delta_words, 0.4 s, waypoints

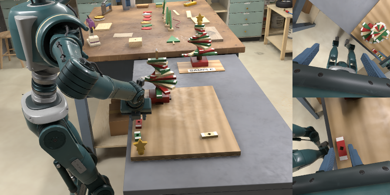R -74 647 1070, 0 82 58, 100 1 -2, 36. L -125 277 1481, 0 100 0, 44 0 -90, 110. Base. Camera 708, -3 47 88, 100 7 0

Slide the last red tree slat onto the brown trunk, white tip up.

R left 1 down 23 tipaway 0 L right 0
